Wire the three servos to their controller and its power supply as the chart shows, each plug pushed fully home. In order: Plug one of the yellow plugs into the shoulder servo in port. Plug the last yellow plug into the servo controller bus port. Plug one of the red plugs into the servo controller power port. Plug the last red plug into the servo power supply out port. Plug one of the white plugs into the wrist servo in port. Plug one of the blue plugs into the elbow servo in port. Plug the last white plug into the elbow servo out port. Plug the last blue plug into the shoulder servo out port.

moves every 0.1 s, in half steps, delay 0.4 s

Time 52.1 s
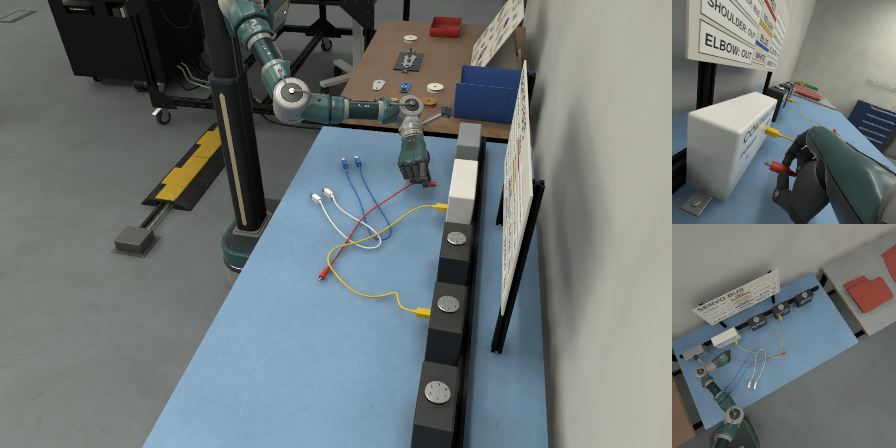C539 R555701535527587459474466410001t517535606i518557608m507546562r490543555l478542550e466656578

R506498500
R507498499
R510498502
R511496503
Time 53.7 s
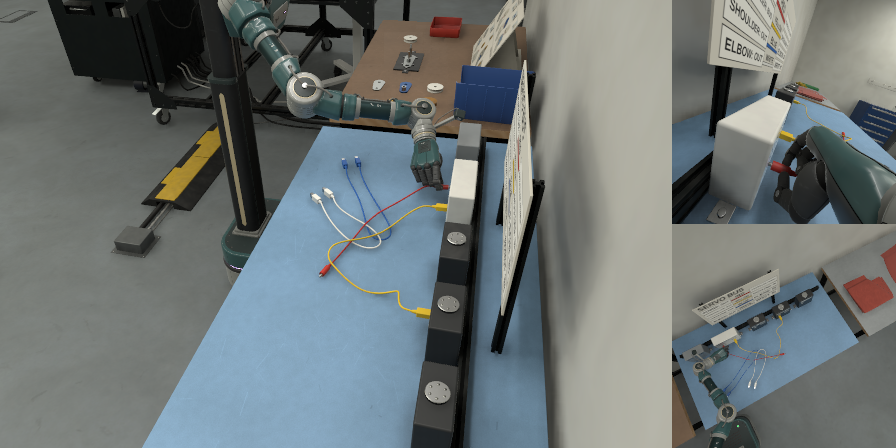C539 R563702533527587458473465410000t516536606i518557608m507545563r490543556l478541551e475655584

hold
hold
R510496504
R504498504
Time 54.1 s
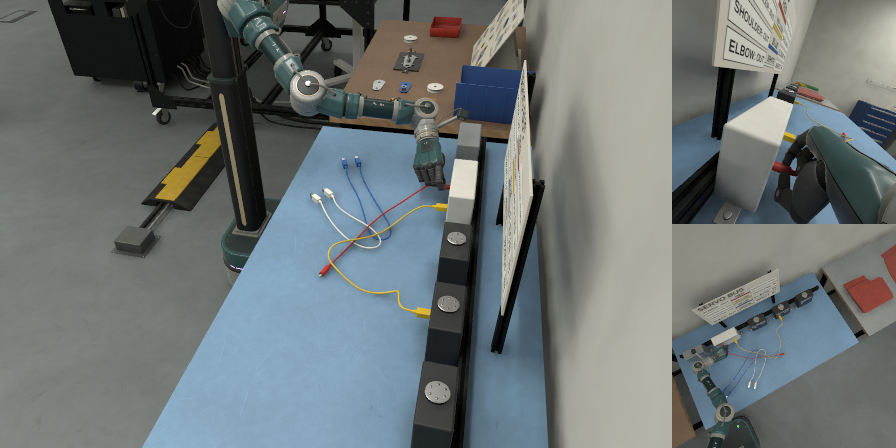C539 R565702533526587458473465410000t516537605i518557608m507545563r490543556l478541551e477654585

R500498503
R497498503
R498498504
R500498506
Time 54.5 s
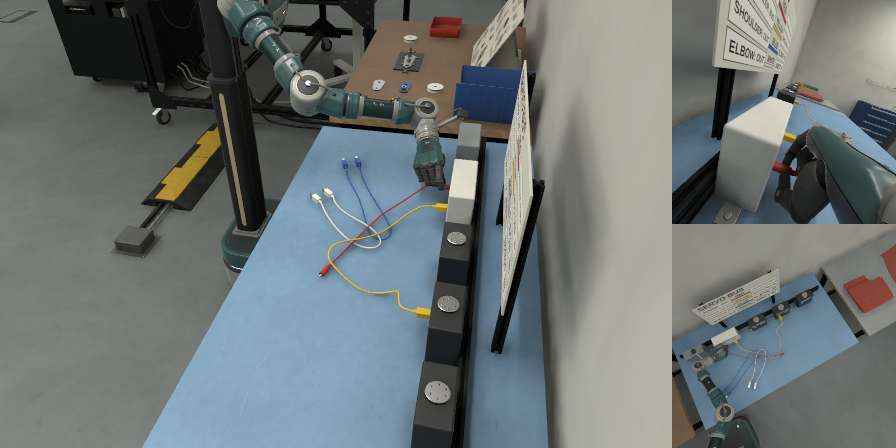C539 R565702533527587458473465410000t516537605i518557608m507545563r490543556l478541551e477654585

hold
hold
Rt502512494i503488494
Rt499500500i500499500
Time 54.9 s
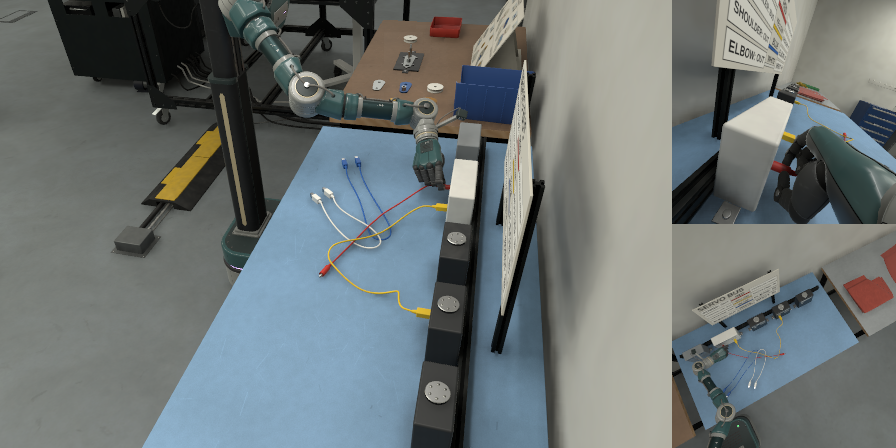C539 R564702533527587458473465410000t517536606i518557608m507545563r490543556l478541551e476655584

Rt499499500i497500499
Rt499498500i493501498
R498498504500500500500t500498500i498501499
R497498503t501497500i500502499
Rt500492501i499508499m500499504r500498504l500500502
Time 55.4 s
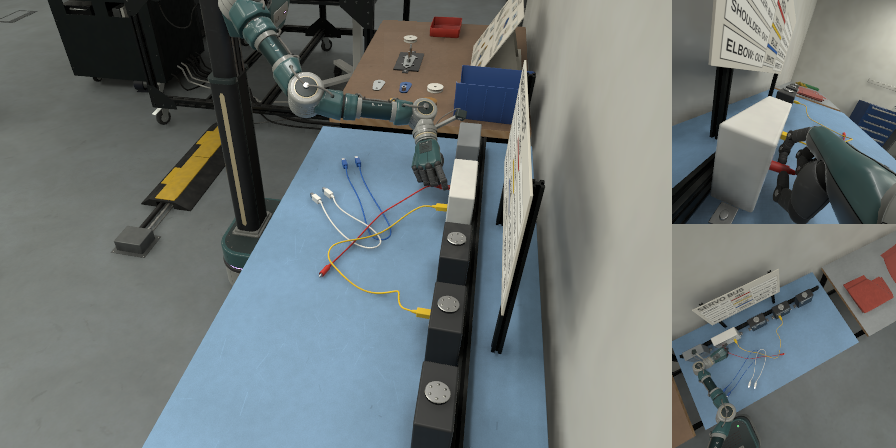C539 R564701533527587458473465410001t517536606i523558610m507545563r490543556l478541551e475655584

Rt501494500i499509499m500500506r500499504l500499503
Ri499505500m500500506r500498507l501498506
Rm500500506l501498505
Rm500499505r500500503l500500503
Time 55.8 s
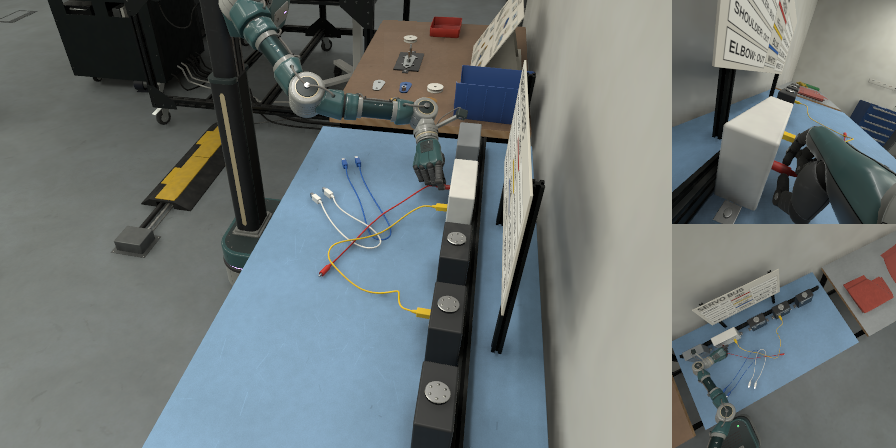C539 R565702533528587459473466410006t517532606i518561608m507545563r490543556l478541551e475655584

Rr500500502l500500502
Rm500500502r500500502l500500502
hold
R497488506r500500502
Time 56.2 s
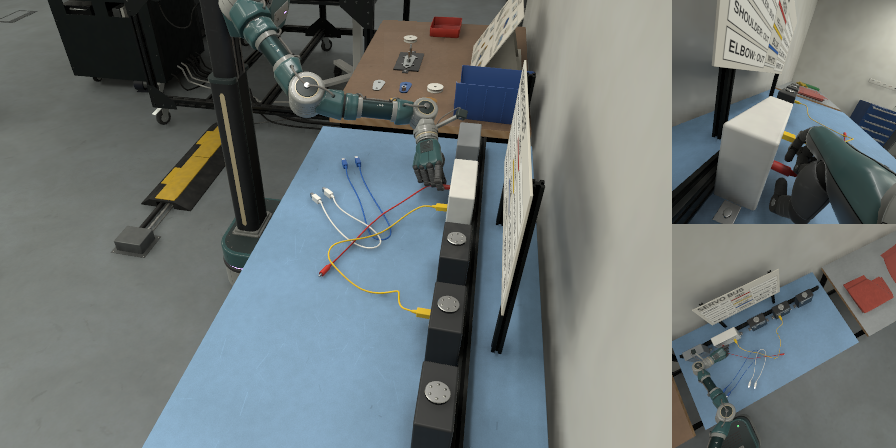C539 R564702533528587459473466410014t517527606i517567608m507544572r490541563l479539557e475655584

R497472511
R497460514e496486487
R494458517
R488456514
R483452514
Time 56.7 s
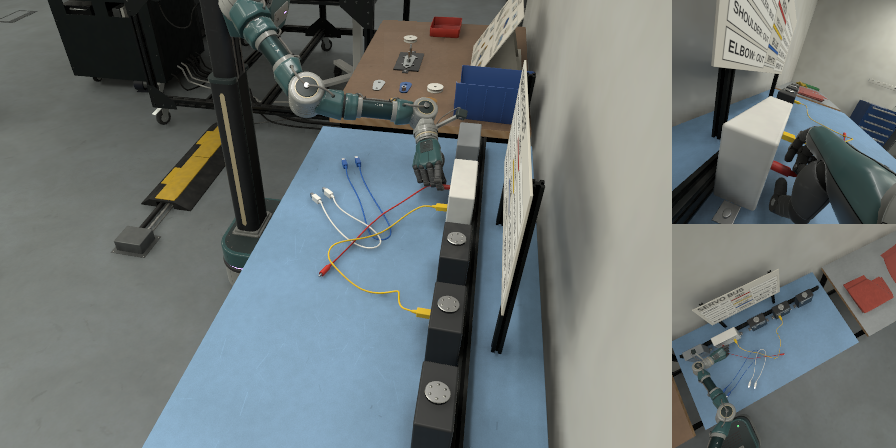C539 R564700534527587459473465410014t517527606i517567608m507544574r490541566l478539559e475655583

R476440512
R470426512
R469426511
R473438509e482478476
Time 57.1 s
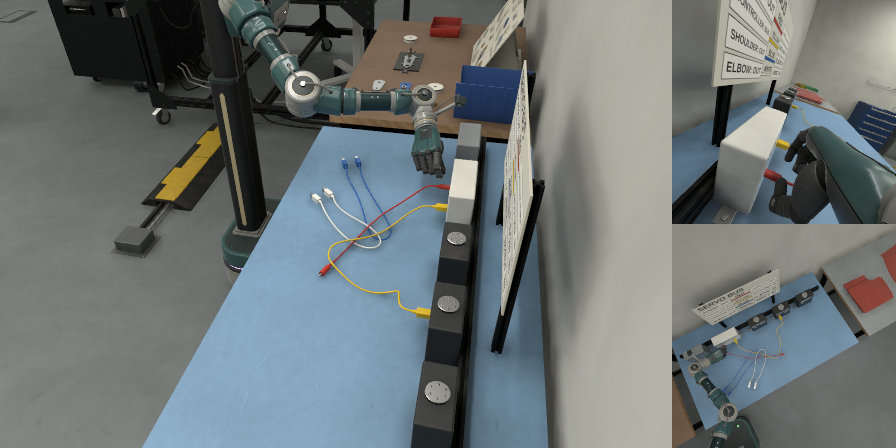C539 R563691536528587458473465410014t517527606i517567608m507544574r490541566l478539559e472652579

R483460505
R491480503
hold
hold
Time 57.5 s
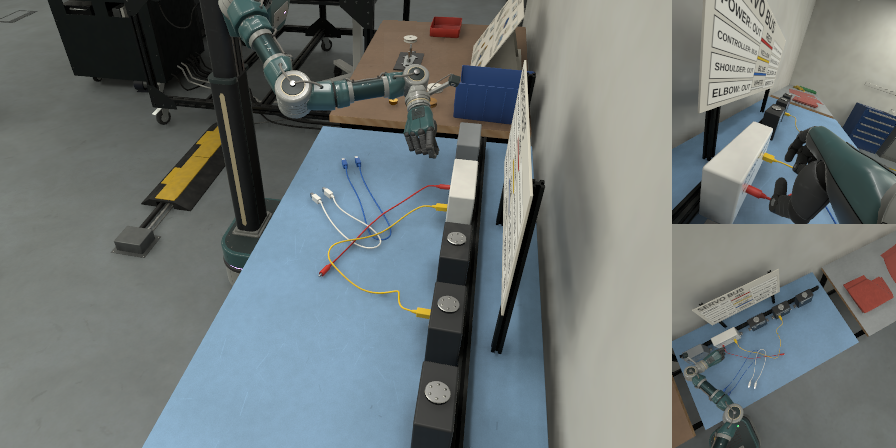C539 R557677538528587458473465410014t517527606i517567608m507544574r490541566l478539559e466649574

hold
R500496503
R500484503e501486501
R498468504e501470501
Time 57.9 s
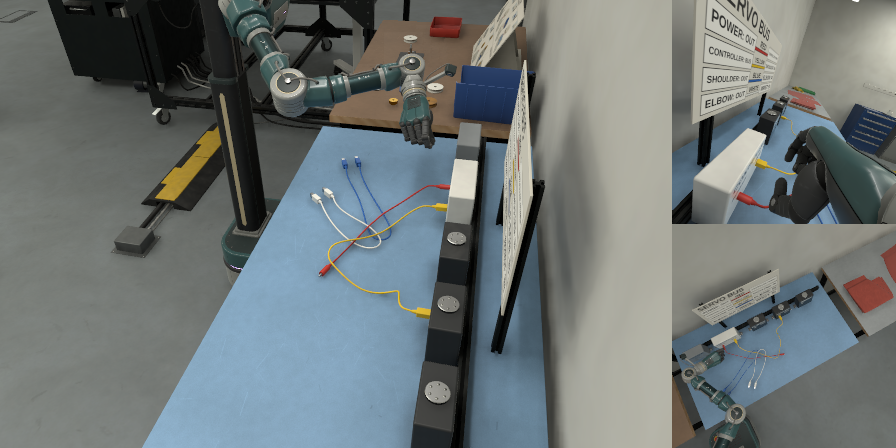C539 R555673538527587459473465410014t517527606i517567608m507544574r490541566l478539559e466648573

R497454503e500458500
R497446503e501454499
R499446501e503456500
R500454503e501458501
R500458503e501458501
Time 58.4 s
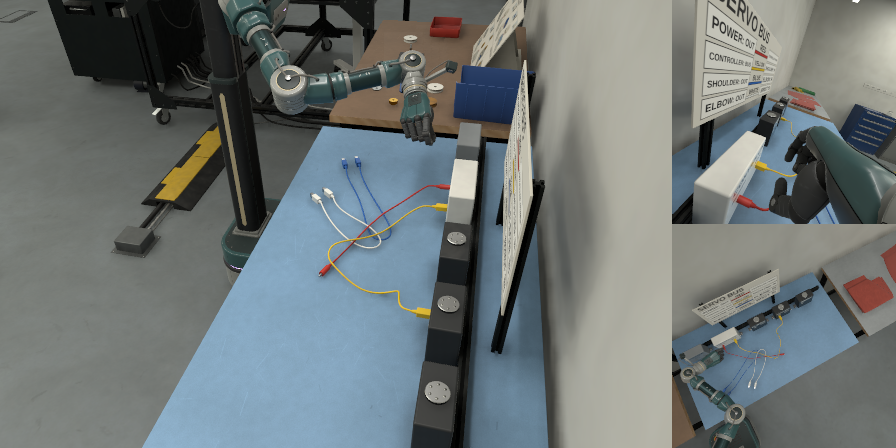C539 R555669539528587459473465410014t517527606i517567608m507544574r490541566l478539559e466642573

R497458503e500458500
R497458503e500460500
R497458503e501460501
R500458503e501458501
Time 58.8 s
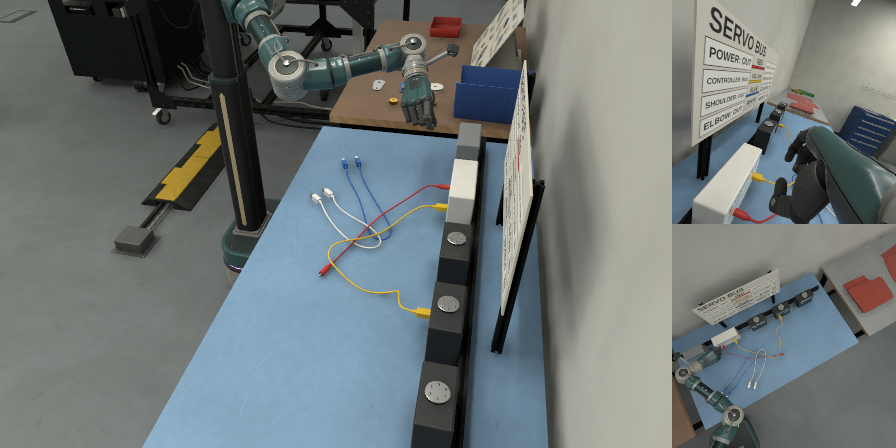C539 R555658539527587459473465410014t517527606i517567608m507544574r490541566l478539559e466633572

R500464503e501460501
R498478504e500470503
R497492503e499488501
hold
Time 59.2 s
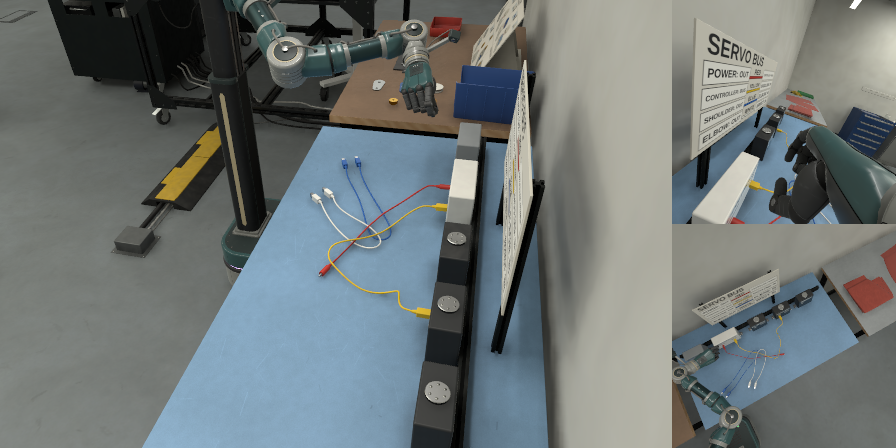C539 R555649538527587459473465410014t517527606i517567608m507544574r490541566l478539559e466624572

hold
hold
hold
B500499501
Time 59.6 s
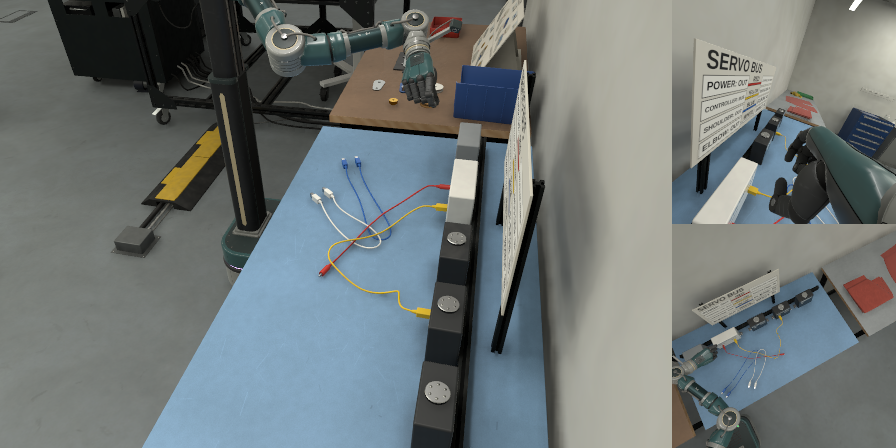C539 R555646539527587459473466410014t517527606i517567608m507544574r490541566l478539559e466620573

B499495504
B497489508
B496482512
B495476516
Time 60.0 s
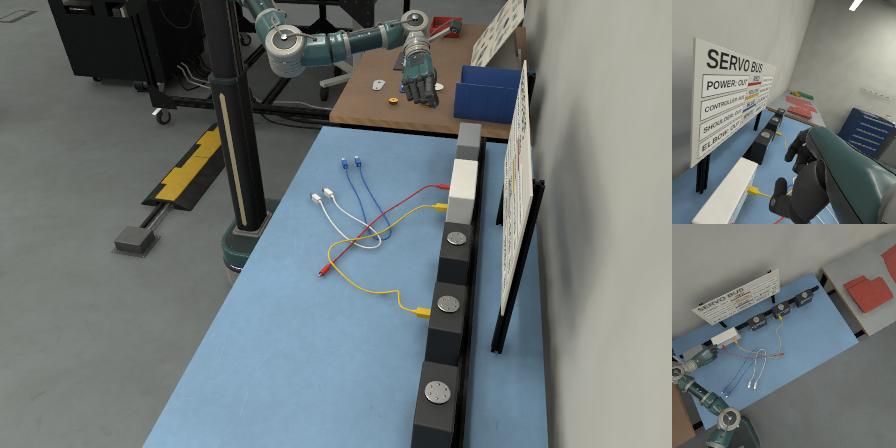C539 R555646539527587459473465410014t517527606i517567608m507544574r490541566l478539559e466620573

B494471521
B493466525
B492462528
B491458530
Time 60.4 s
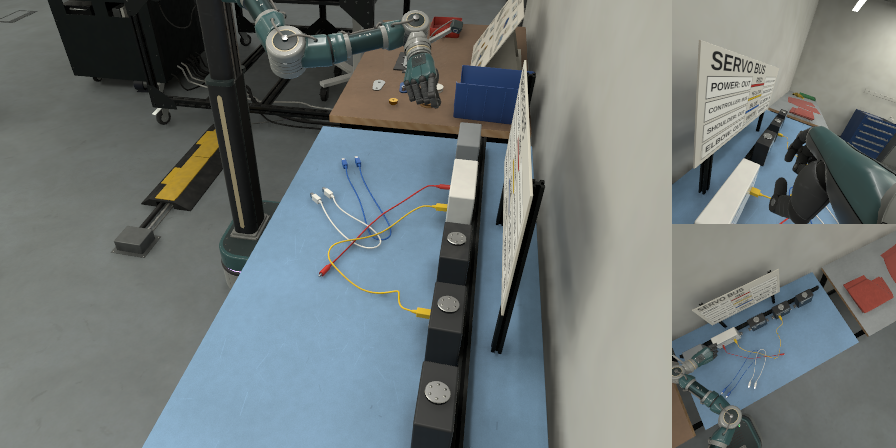C539 R557646537529587459476465409014t517527606i517567608m507544574r490541566l478539559e466620568

B491455532
B491453534
B490451535
B490450536
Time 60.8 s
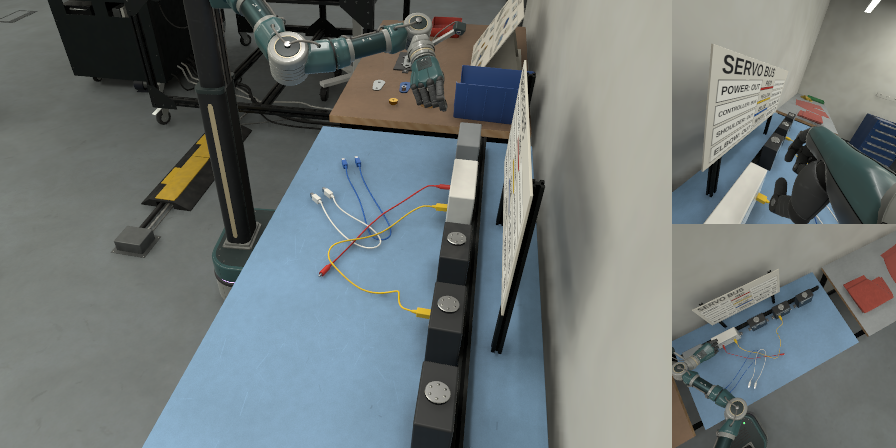C539 R561646533532587462484465408014t517527606i517567608m507544574r490541566l478539559e468620557

B490449537
B490450536
B490452535
B491454533
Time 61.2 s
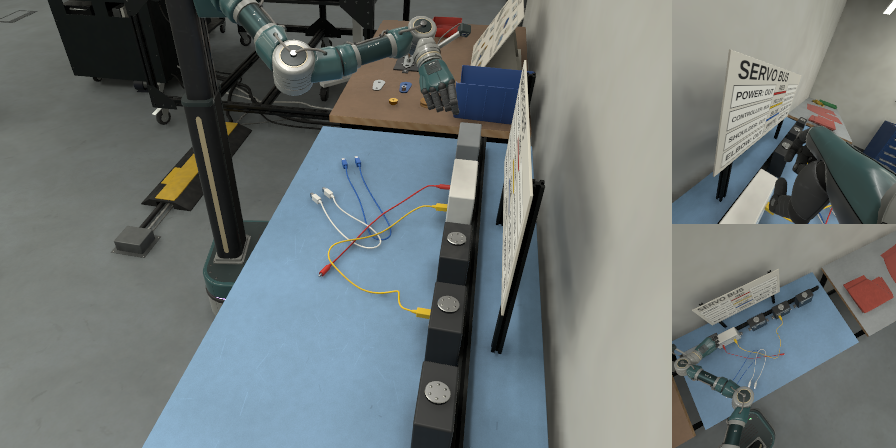C539 R567646529536587466493466406014t517527606i517567608m507544574r490541566l478539559e473620542

B491457532
B492460529
B493464526
B493469522
